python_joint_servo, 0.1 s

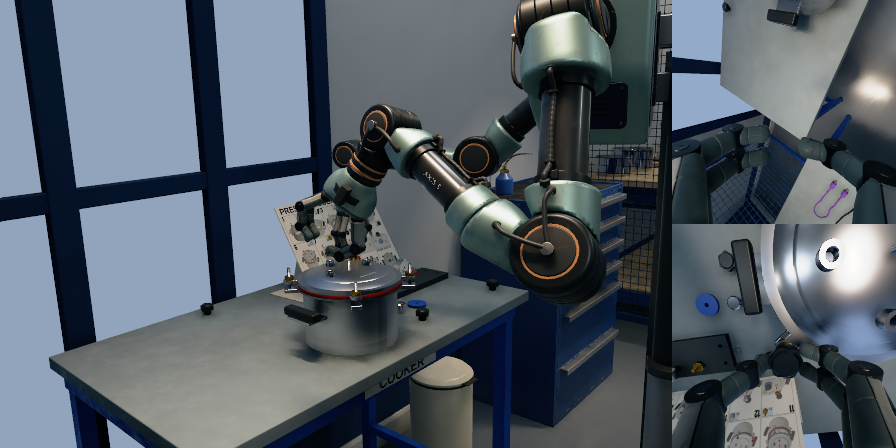R joints 41 -4 56 -3 -97 -67, 620 -197 191, 0 0 -100, 35 94 0, 29, tips 0 -23 146, 12 24 147, -12 23 147. L joints -12 28 141 19 -90 22, 438 282 319, 58 0 -81, -81 0 -58, 25, tips 0 22 130, 12 -20 131, -12 -20 130. Torso joints 943. Base. Camera -56 1112 556, 47 -86 -20, -88 -48 -4
right.servo_j([0.708, -0.075, 0.980, -0.052, -1.688, -1.169])
right.gripper.move(0.029)
right.move_thumb(0.000, -0.023, 0.146)
right.move_index(0.012, 0.024, 0.147)
right.move_middle(-0.012, 0.023, 0.147)
left.servo_j([-0.206, 0.493, 2.465, 0.328, -1.573, 0.376])
left.gripper.move(0.025)
left.move_thumb(0.000, 0.022, 0.130)
left.move_index(0.012, -0.020, 0.131)
left.move_middle(-0.012, -0.020, 0.130)
torso.move(0.943)
base.move(0.000, 0.000, 0.000)

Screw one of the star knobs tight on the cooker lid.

right.servo_j([0.703, -0.076, 0.988, -0.054, -1.691, -0.662])
right.gripper.move(0.013)
right.move_thumb(0.000, -0.014, 0.143)
right.move_index(0.012, 0.018, 0.145)
right.move_middle(-0.012, 0.015, 0.145)
left.servo_j([-0.207, 0.494, 2.465, 0.329, -1.572, 0.377])
left.move_index(0.012, -0.021, 0.130)
